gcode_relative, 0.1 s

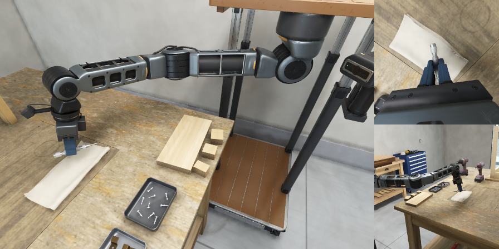R 835 -562 74, 19 -16 -97, -67 -74 -1, 14. Camera 1078 -53 538, -69 -31 -65, -41 91 -1

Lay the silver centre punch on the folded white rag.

G91 G1 X9.5 Y-0.8 Z-6.7 A0.1 B0.1 C1.1 S0.0
